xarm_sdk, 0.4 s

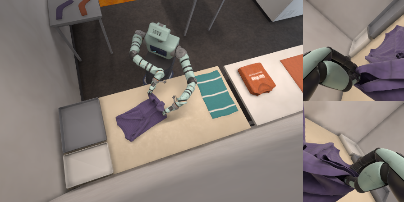R 601 128 187, 37 -7 -93, 91 -16 37, 1, tips 14 37 103, 18 51 106, 2 50 105. L 729 322 187, 32 -19 -93, -79 48 -37, 0, tips 14 -41 100, 18 -49 105, 4 -46 104. Base. Camera 1095 327 1430, -32 -12 -94, -42 91 3
right.set_servo_cartesian([601.3, 127.7, 186.8, 158.2, 0.1, 80.0])
right.set_gripper_position(14)
right.move_thumb(14.5, 36.7, 102.9)
right.move_index(18.4, 50.9, 105.8)
right.move_middle(2.4, 50.5, 105.0)
left.set_servo_cartesian([728.7, 322.4, 186.8, -158.2, -0.1, -121.3])
left.set_gripper_position(0)
left.move_thumb(13.7, -41.4, 100.5)
left.move_index(18.2, -49.2, 104.9)
left.move_middle(4.0, -46.5, 103.5)
base.move(0.0, 0.0, 0.0)

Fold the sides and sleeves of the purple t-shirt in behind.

right.set_servo_cartesian([601.3, 128.3, 186.7, 157.8, 0.2, 80.0])
right.set_gripper_position(0)
right.move_thumb(17.2, 65.2, 85.7)
right.move_index(16.0, 26.0, 93.6)
right.move_middle(3.6, 39.9, 99.6)
left.set_servo_cartesian([728.7, 323.1, 186.9, -158.1, -0.1, -121.3])
left.move_thumb(16.9, -62.9, 87.3)
left.move_index(16.4, -27.8, 94.1)
left.move_middle(4.2, -38.9, 100.1)
base.move(90.9, -57.7, 0.0)
